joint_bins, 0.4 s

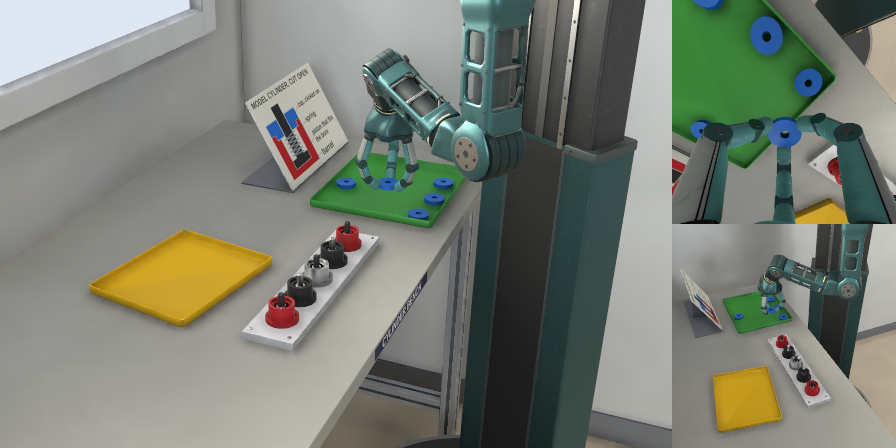R joints 93 -11 119 -28 -80 -136, 12 -276 894, 0 0 -100, 77 64 0, 32, tips 0 -23 151, 22 13 151, -22 12 152. Torso joints 781. Base. Camera 1043 892 1576, -55 -71 -45, -79 61 1

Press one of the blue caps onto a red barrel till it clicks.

46 116 152 97 76 185 31 128 128 128 128 128 128 128 128 128 128 128 128 128
